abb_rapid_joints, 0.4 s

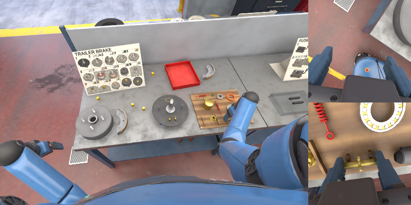R joints 45 20 71 0 -92 -41, 421 -551 21, 0 1 -100, -6 -100 -1, 56. L joints 43 -6 130 6 -109 -20, 346 431 166, 26 10 -96, 34 -94 0, 94. Torso joints 806. Base. Camera 99 -12 848, 53 -9 -84, -17 -99 0
T_ROB_R: MoveAbsJ [44.7,20.3,71.4,0.2,-91.9,-41.5], vmax, fine, tool0;
T_ROB_R: g_MoveTo 56.0;
T_ROB_L: MoveAbsJ [43.0,-6.0,129.6,6.5,-108.7,-20.2], vmax, fine, tool0;
T_ROB_L: g_MoveTo 94.0;
Set_torso [806.0];
Set_base [0.0,0.0,0.0];

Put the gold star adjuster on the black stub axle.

T_ROB_R: MoveAbsJ [40.0,15.5,84.5,0.2,-100.2,-36.8], vmax, fine, tool0;
T_ROB_R: g_MoveTo 41.0;
T_ROB_L: MoveAbsJ [43.1,-5.9,129.5,6.5,-108.7,-20.2], vmax, fine, tool0;
